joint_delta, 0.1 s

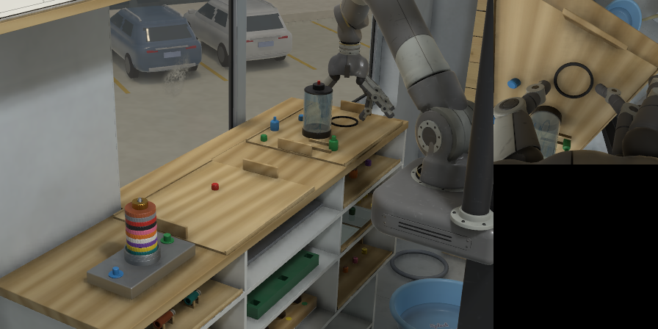R joints 23 40 -28 85 1 70 80, 520 -413 39, 0 0 -100, -91 -41 0, 83, tips 0 -59 176, 30 124 157, 0 48 178, -30 125 157. Torso joints 664. Base. Camera -487 1555 812, 52 -76 -39, -82 -57 1

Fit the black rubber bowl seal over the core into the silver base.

R500501500500501499500489t500510500i500500500m500498500r500500500
